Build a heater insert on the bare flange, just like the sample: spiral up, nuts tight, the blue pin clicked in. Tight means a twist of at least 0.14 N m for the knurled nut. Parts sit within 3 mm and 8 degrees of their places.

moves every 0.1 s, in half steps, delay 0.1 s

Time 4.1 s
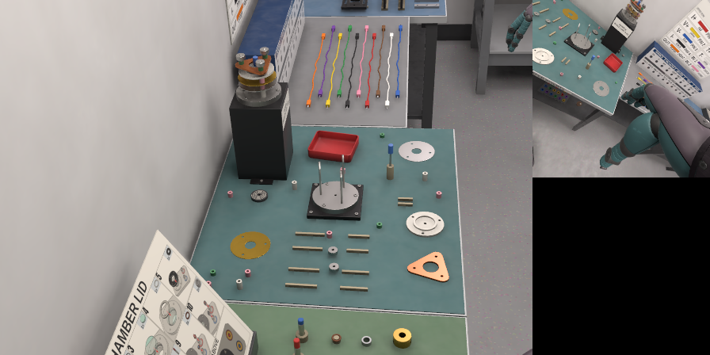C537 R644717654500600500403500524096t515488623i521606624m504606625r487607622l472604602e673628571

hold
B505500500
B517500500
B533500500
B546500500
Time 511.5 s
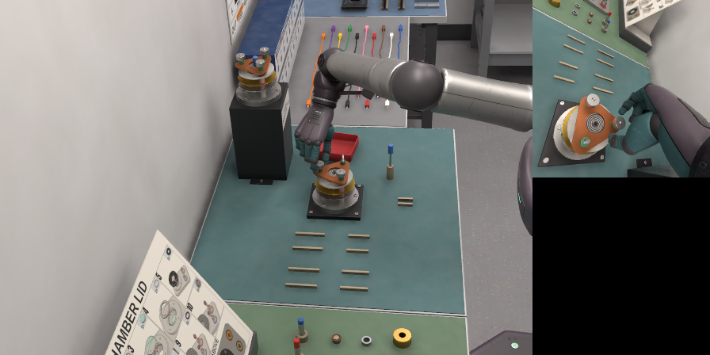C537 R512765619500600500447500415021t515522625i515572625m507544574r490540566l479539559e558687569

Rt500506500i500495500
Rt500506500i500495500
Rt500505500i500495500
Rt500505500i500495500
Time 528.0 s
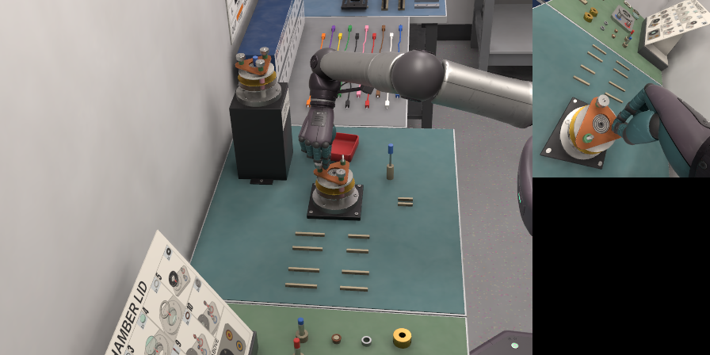C537 R514765617500600499468499405000t517540624i517548625m507545563r490543556l478542551e560684573

R502498501500508500500i502488495
R502498501500510500500t500514495
R502498501500510500500t500517493i498484493m500500501
R502498501500500500500t501520492i503480491r500500501
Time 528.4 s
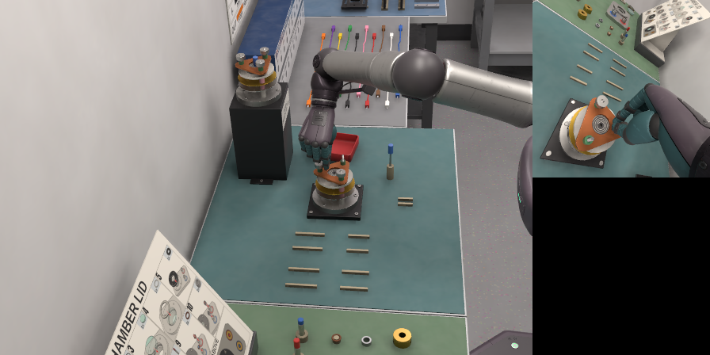C537 R514765617500600499463499407000t516540624i517550625m506546562r490543555l478542551e560683573

hold
Rt500511496i501490496m500499501l500499501
Ri501491497m500499502r500499502l501499502
Rt500513495i501489495m500499503
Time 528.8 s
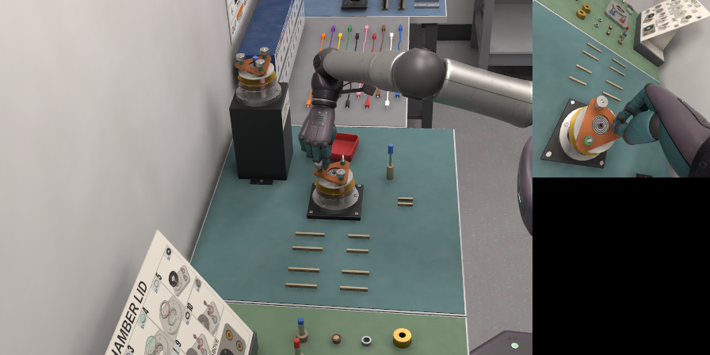C537 R514765617500600499464499407000t516539624i518549625m506545563r490543556l478542551e560683573

Rt501517493i502485493m500500501
Rt500513495i501489496m500500501r500500501l500500501
Rt500501498i500505500m500499504r500498503l500500502
Rt499485500i498520501m500499508r500498504l500499504
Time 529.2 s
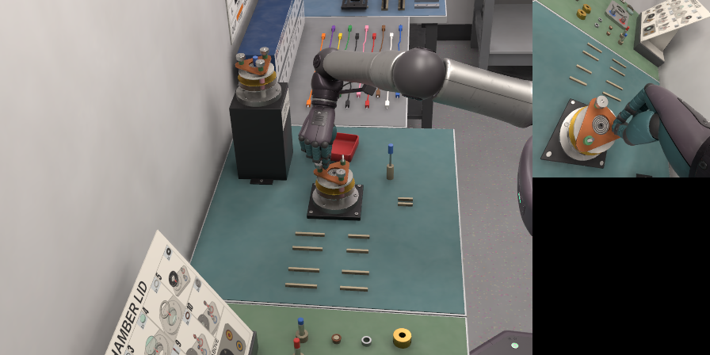C537 R514765617500600499464499407000t516539624i517549625m506544565r490542558l478541553e560683573

Rt499481501i498523501m500499508r500499503l501498506
Rt499483501r500500502
Rt500492500i499509500r500500502
Rr500500502
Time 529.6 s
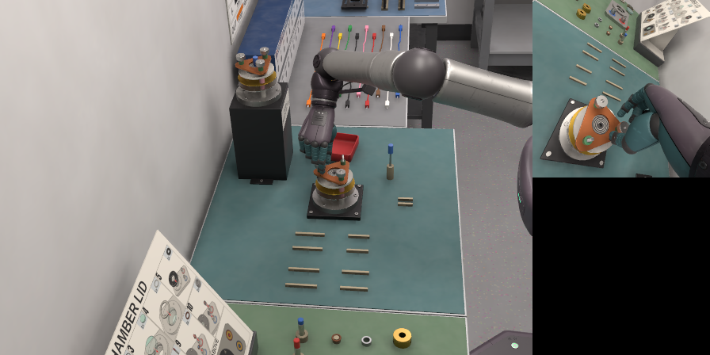C537 R514765618500600499464499407021t515521625i515571626m507543574r490540563l479539559e560683573

Rr500500502
Rr500500502
Rr500500502
Rt500501500
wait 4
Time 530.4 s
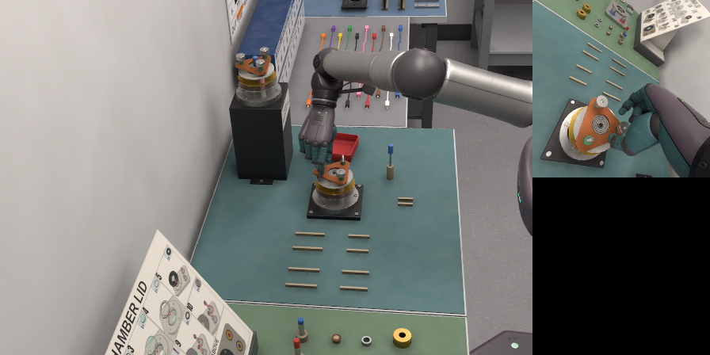C537 R514765617500600499464499407022t515521624i515573626m507543574r490540566l479539559e560683573

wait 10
R504500501500510500500
R504498501500520500500
R503498499500526500500
R503498499500528500500
R503498499500528500500e504492484
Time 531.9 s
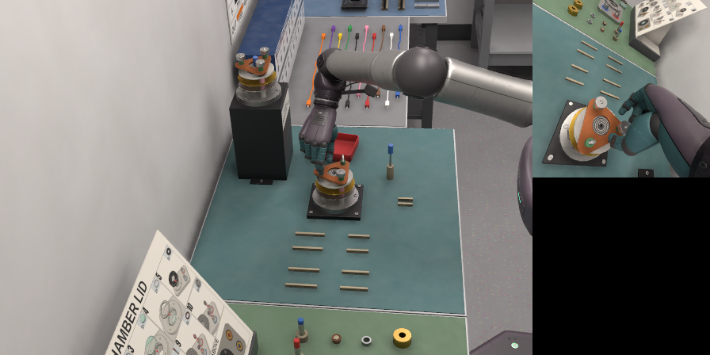C537 R514765617500600499453499412022t515521624i515573626m507543574r490540566l479539559e561681571

R502498501500528500500e504494482
R502498501500528500500e504494482
R502500501499528502500e504492482
R504498501499528502500
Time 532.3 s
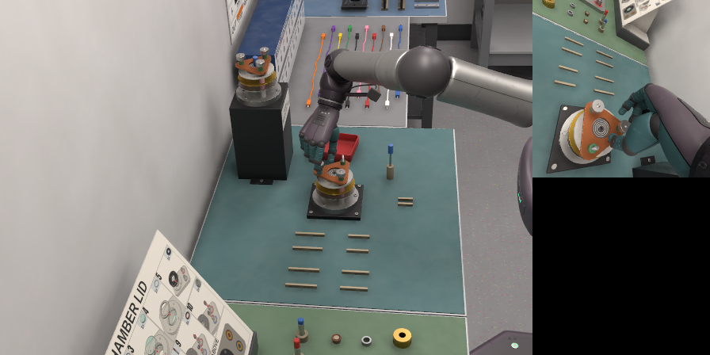C537 R514765617500600499439499421022t515521624i515573626m507543574r490540566l479539559e562679568

R504498501500528500500
R504498501500528500500
R502500501500526500500
R502500501500518500500
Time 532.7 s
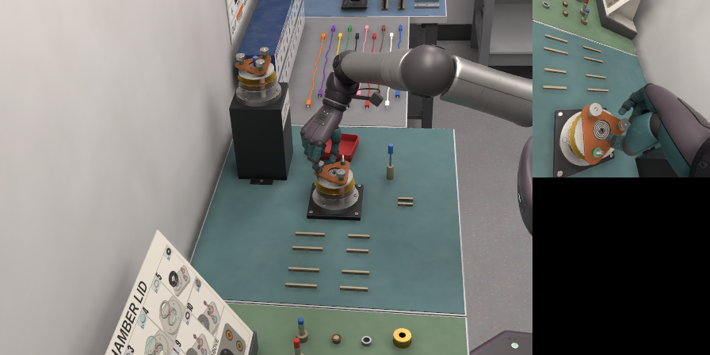C537 R514765617499600499426499433022t515521624i515573626m507543574r490540566l479539559e563677565

hold
hold
hold
Rt500505500i500494500
hold
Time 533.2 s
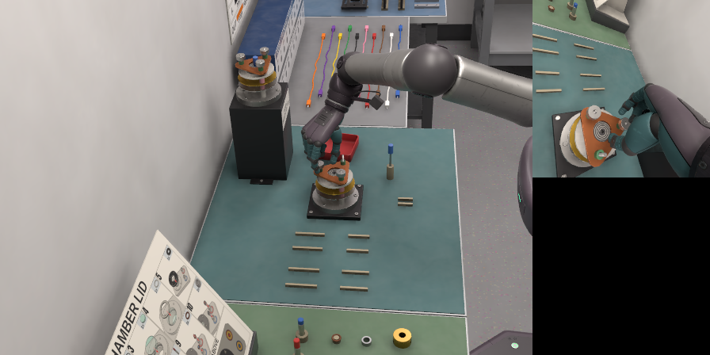C537 R514765617500600499422499437021t515521624i515573626m507543574r490540566l479539559e563677564

Ri500493500
Rt500504500i501493500
Rt500504500i501493500
Rt500504500i501493500
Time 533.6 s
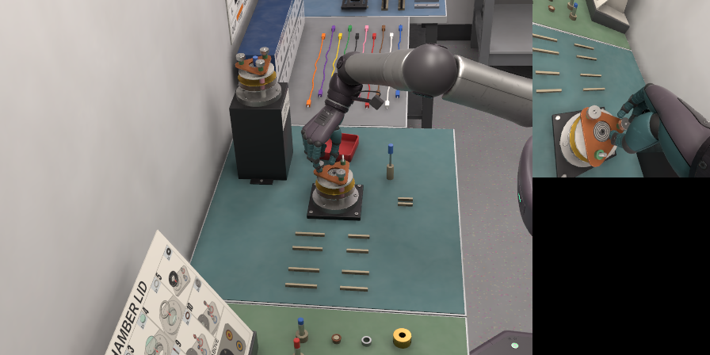C537 R514765617500600499422499437011t515527624i515564626m507543574r490540566l479539559e563677564

Rt500504500i501493500
Rt500504500i500498499
Rt500504500
Rt499504500
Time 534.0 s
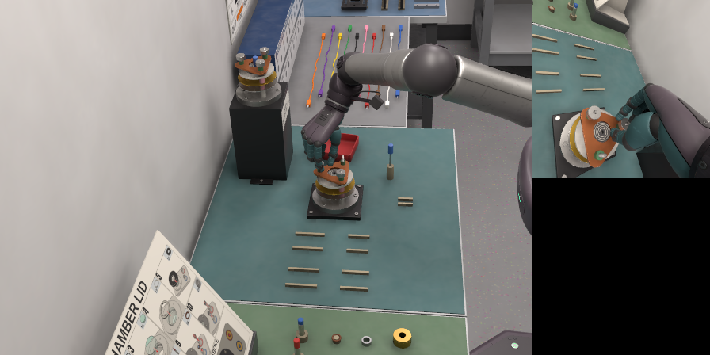C537 R514765617500600499422499437004t515532624i516560626m507543574r490540566l479539559e563677564

Rt500505500
Rt500505500
Rt500505500i499500500
Rt500505500
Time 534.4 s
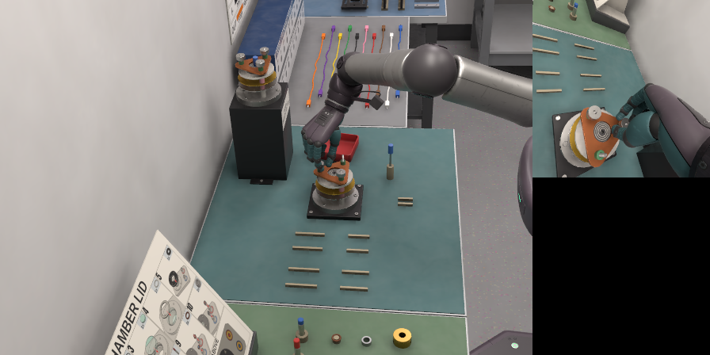C537 R514765617500600499422499437000t515537624i516560625m507543574r490540566l479539559e563677564

Rt500505500
Rt500502499i500497499
Rt501510496i502488496m500500498r500500498l500500499
Rt502519491i504478491m500500497r500500497l500500497
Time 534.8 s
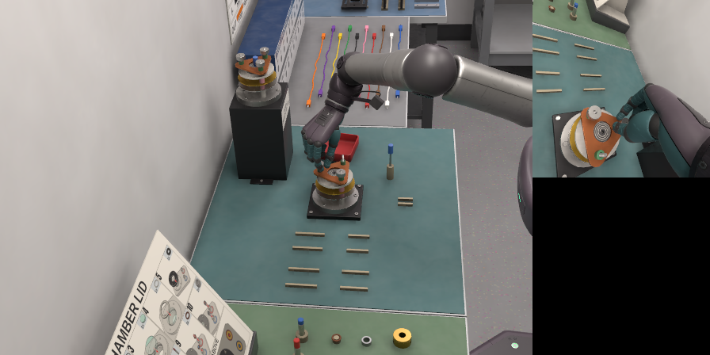C537 R514765617500600499422499437000t515542624i516560625m507543574r490540566l479539559e563677564

Rt503523488i505474488m500500497
Rt503524487i505476488m500500497r500500497
Rm500500497r500500497l501501498
R502498501t499493502i500501502m500500503r500500503l500500503
hold
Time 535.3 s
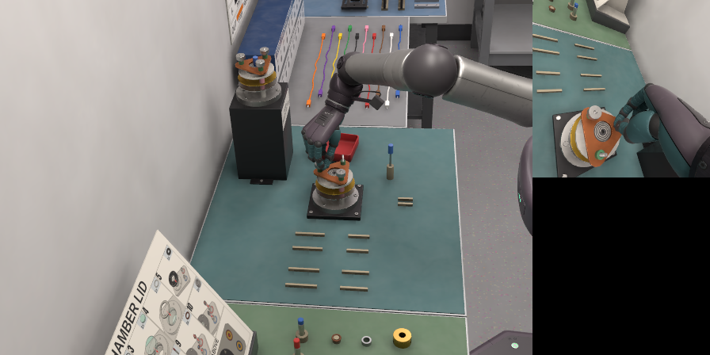C537 R514765617500600499422499437000t516546622i516555624m507543570r490540561l479540556e563677564

Ri500499501
Ri500496500
Rt500505498i500495498
Rt502518494i503484493m500500498r500500498l501500498
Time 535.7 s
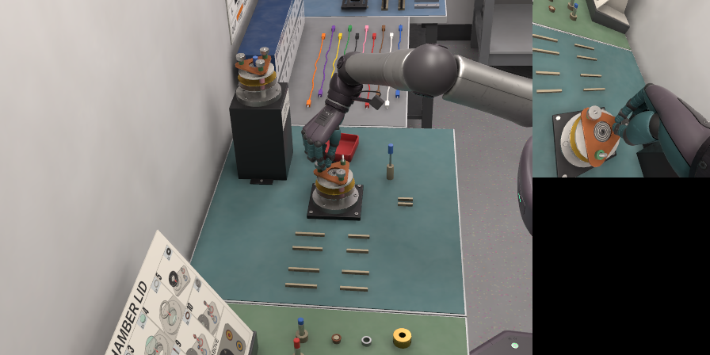C537 R514765617500600499422499437000t515539624i516553626m507543574r490540566l478539559e563677564

Rt503528487i505475486m500500497r500500497
Rt503529486i505473485m500500497r500500497l501500497
Rm500500497r500500497l501500497
Rt504527486m500500497r500500497
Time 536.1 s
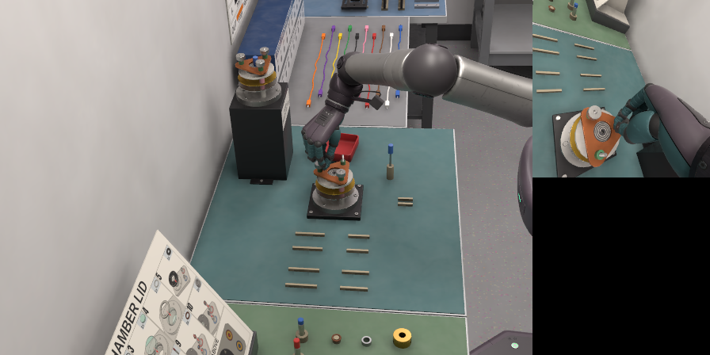C537 R514765617500600499422499437000t514544623i517552625m507543571r490540563l479539557e563677564

Rt505526487i505474486l500500498
Rt503514493i502486492m499500500r500500501l500500501
Rt501491500i499507499m500500504r500501503
Rt502479502i498519501m500500506r500500504
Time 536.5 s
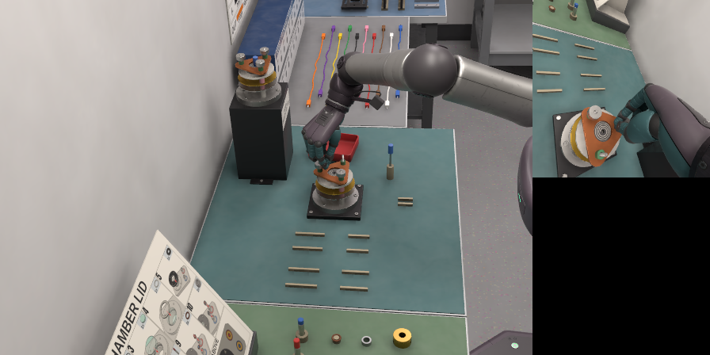C537 R515765617500600499422499437000t513544623i517549623m506543569r490540561l479539555e563677564

Rt502477502i498523502m500500502r500501503l500500502
Ri498519502m500500502r500500502
Rt500493500i499510501r500500502l500500502
Ri500502501l500500502
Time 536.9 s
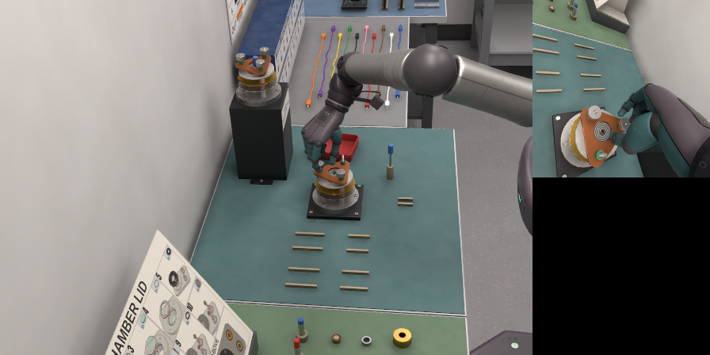C537 R514765617500600499422499437021t515522624i515573625m506543573r490541565l479539558e563677564

hold
hold
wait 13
R502498501500494500500
R502498501500488500500
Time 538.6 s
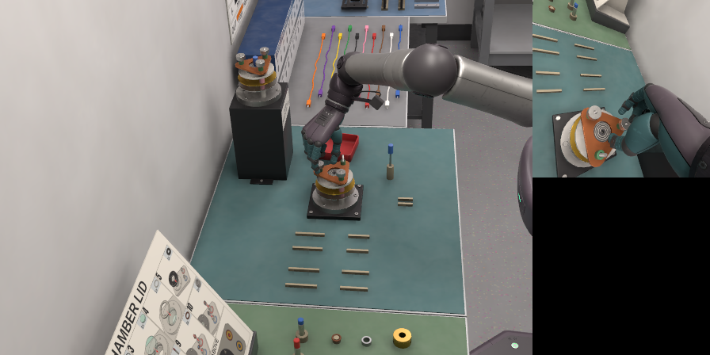C537 R514765617500600499422499437022t515521624i515573626m506543574r490540566l479539559e563677564

R502498501500482500500
R504500501500480500500
R504500501500480500500
R502498501500482500500
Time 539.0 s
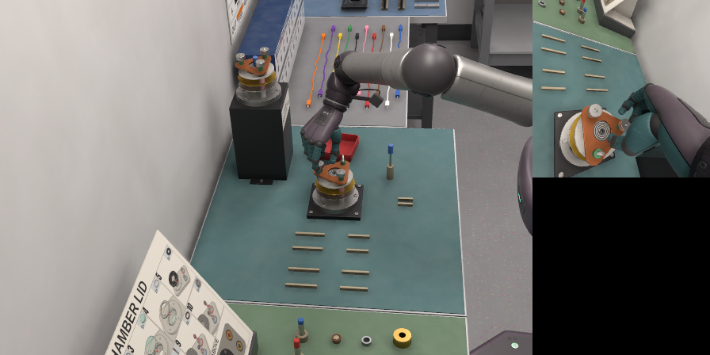C537 R514765617500600499429499429022t515521624i515573626m506543574r490540566l479539559e563678567

R502498501500482500500
R502498501499482502500
R502500501499482502500
R502500501500480500500e492514510
